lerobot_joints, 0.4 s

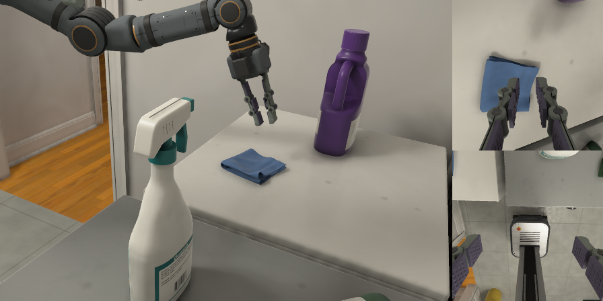R joints 110 -24 3 8 -111 25, 607 34 359, 0 0 -100, 0 -100 0, 106. L joints 56 18 52 12 -86 79, 719 393 112, 38 5 -92, 92 0 38, 21. Torso joints 712. Camera 988 -409 432, -36 82 -44, 90 43 7
{"right_j1.pos": 109.5, "right_j2.pos": -23.6, "right_j3.pos": 2.9, "right_j4.pos": 8.3, "right_j5.pos": -110.6, "right_j6.pos": 25.3, "right_grip.pos": 100, "left_j1.pos": 55.7, "left_j2.pos": 18.2, "left_j3.pos": 52.0, "left_j4.pos": 12.1, "left_j5.pos": -86.0, "left_j6.pos": 79.1, "left_grip.pos": 20, "t1.pos": 712.2}

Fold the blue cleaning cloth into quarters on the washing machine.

{"right_j1.pos": 109.3, "right_j2.pos": -23.6, "right_j3.pos": 3.1, "right_j4.pos": 8.3, "right_j5.pos": -110.7, "right_j6.pos": 25.3, "right_grip.pos": 100, "left_j1.pos": 56.6, "left_j2.pos": 21.0, "left_j3.pos": 59.3, "left_j4.pos": 12.2, "left_j5.pos": -105.9, "left_j6.pos": 78.2, "left_grip.pos": 75, "t1.pos": 712.2}
